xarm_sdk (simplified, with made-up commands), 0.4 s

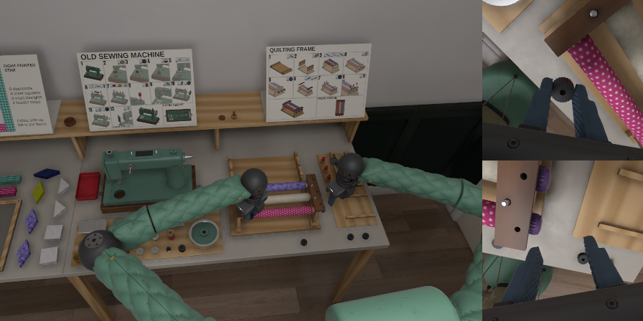R 689 -186 158, 1 0 -100, 45 -89 0, 47. L 651 146 157, 0 0 -100, 62 -79 0, 24. Base. Camera -58 310 1391, 61 -10 -78, -11 -99 4
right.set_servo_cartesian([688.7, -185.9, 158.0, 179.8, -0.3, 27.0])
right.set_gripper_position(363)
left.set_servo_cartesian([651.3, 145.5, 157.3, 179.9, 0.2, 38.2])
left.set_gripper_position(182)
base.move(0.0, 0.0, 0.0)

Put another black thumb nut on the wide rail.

right.set_servo_cartesian([643.1, -225.3, 108.2, 180.1, 0.0, 43.8])
right.set_gripper_position(340)
left.set_servo_cartesian([734.9, 162.8, 171.8, 179.8, 0.2, 50.8])
left.set_gripper_position(114)
base.move(0.0, -0.1, 0.0)
